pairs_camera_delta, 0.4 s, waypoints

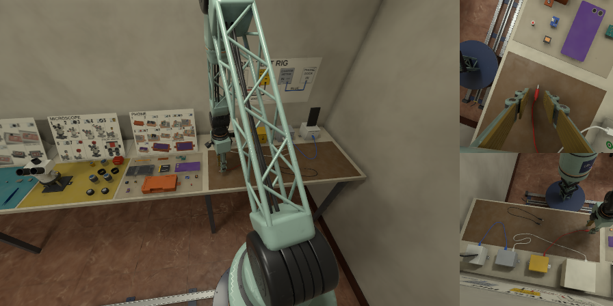R -51 80 1034, 0 72 69, -35 -65 68, 42. Base. Camera 831, 0 -72 -69

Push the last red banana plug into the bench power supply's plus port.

position x=+7 y=+19 z=+24 rotation rx=+0.0 ry=+2.4 rz=+2.3 grip=-20 | base forward=+0 left=+0 turn_left=+0.0
